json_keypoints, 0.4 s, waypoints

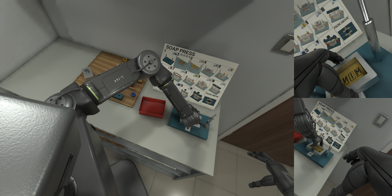R 543 -189 250, -10 26 -96, 72 68 12, 81, tips 13 -10 103, 18 89 104, 3 90 105, -11 90 102, -24 88 86. L 588 99 53, 10 -10 -99, -77 -64 -1, 74, tips 13 3 105, 20 -84 105, 5 -83 106, -9 -36 47, -18 -35 43. Base. Camera 187 -57 753, 29 47 -83, 88 -47 4
{"right": {"points": [554.1, -220.7, 365.3, 506.3, -223.3, 244.3, 578.7, -154.5, 256.0], "thumb": [12.6, -10.3, 103.3], "index": [17.7, 89.0, 104.3], "middle": [3.3, 89.5, 105.3], "ring": [-10.5, 89.9, 102.2], "little": [-23.6, 87.9, 85.7]}, "left": {"points": [576.1, 111.8, 171.7, 551.4, 69.6, 52.4, 623.9, 129.2, 53.3], "thumb": [13.2, 3.0, 104.7], "index": [20.1, -83.6, 105.5], "middle": [5.3, -83.4, 105.7], "ring": [-8.9, -36.3, 47.0], "little": [-18.4, -35.3, 42.5]}, "base": [0.0, 0.0, 0.000]}

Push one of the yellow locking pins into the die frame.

{"right": {"points": [554.0, -220.5, 365.4, 506.2, -223.2, 244.4, 578.6, -154.3, 256.1], "thumb": [12.5, -10.3, 103.3]}, "left": {"points": [575.7, 111.3, 187.9, 548.3, 67.0, 68.6, 626.0, 130.9, 69.5], "thumb": [13.2, 10.1, 103.7], "index": [20.1, -88.3, 104.5], "middle": [5.3, -88.3, 105.7], "ring": [-8.9, -35.7, 50.6], "little": [-17.5, -33.1, 46.7]}, "base": [0.1, -0.2, 0.000]}
